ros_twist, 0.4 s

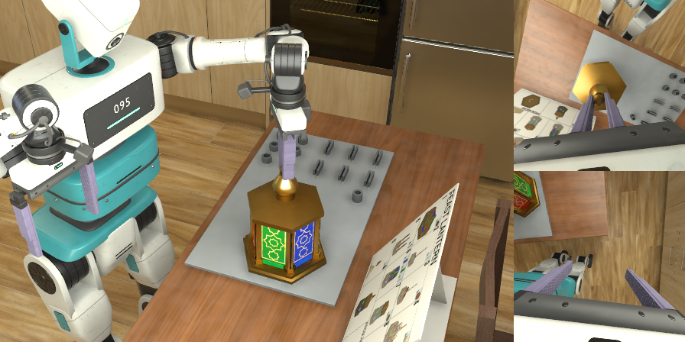R 274 -291 1167, 0 0 -100, 0 -100 0, 128. L 489 125 1134, 0 0 -100, -71 70 0, 25. Base. Camera 1096 -835 1997, -46 65 -61, 82 57 -1

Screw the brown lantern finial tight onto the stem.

right_twist: {linear: {x: 0.000, y: 0.000, z: 0.000}, angular: {x: 0.00, y: 0.00, z: 0.00}}
right_gripper: {position: 0.128}
left_twist: {linear: {x: 0.001, y: -0.002, z: 0.000}, angular: {x: 0.00, y: 0.00, z: -1.40}}
left_gripper: {position: 0.022}
cmd_vel: {linear: {x: 0.000, y: 0.000}, angular: {z: 0.000}}
